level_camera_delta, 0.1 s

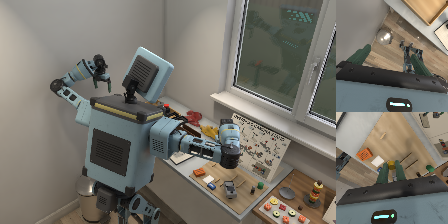R 343 1184 1344, 1 100 -1, 99 -1 15, 19. L -456 964 1760, -1 100 1, 88 1 -47, 110. Base. Camera 1370, 0 55 83, 100 0 0

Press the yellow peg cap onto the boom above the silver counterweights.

R467476532501503500481 L500500500
